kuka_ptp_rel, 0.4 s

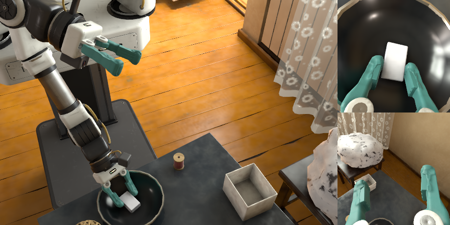R joints -24 -4 -1 140 143 33 -1, 434 49 950, 70 66 -28, 70 -56 44, 72. L joints -75 82 -28 105 74 -17 -162, 412 12 522, 65 24 -72, 35 -94 0, 29. Torso joints 482. Camera 854 -57 1277, -64 27 -72, 40 92 -1

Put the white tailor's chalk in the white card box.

L: PTP_REL {A1 -0.82, A2 -1.98, A3 -0.91, A4 2.20, A5 -1.20, A6 0.65, A7 0.76}
L: GRIP(18.8)
